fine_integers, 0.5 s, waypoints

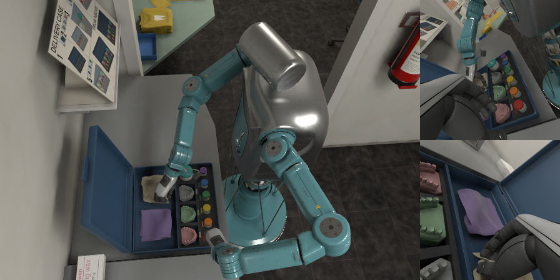R 428 200 26, -1 1 -100, 73 68 0, 6, tips 15 36 124, 21 57 125, 4 58 125. L 252 462 203, 0 0 -100, -38 93 0, 31, tips 15 -24 124, 21 -70 125, 4 -69 125. Base. Camera 337 839 1454, -6 -54 -84, -100 5 4
42772,20022,2649,-12543,-28721,-43,649,1506,3586,12429,2080,5660,12541,388,5809,12492,25191,46241,20279,-6026,30801,34,3088,1475,-2372,12417,2102,-6976,12523,418,-6944,12536,0,0,0

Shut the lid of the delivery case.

42919,19580,7351,-12046,-28936,-48,3961,1503,1967,12431,2131,7409,12534,386,7461,12548,25191,46240,20270,-6001,30822,42,3099,1457,-2384,12390,2154,-6986,12541,421,-6962,12561,1,11,0
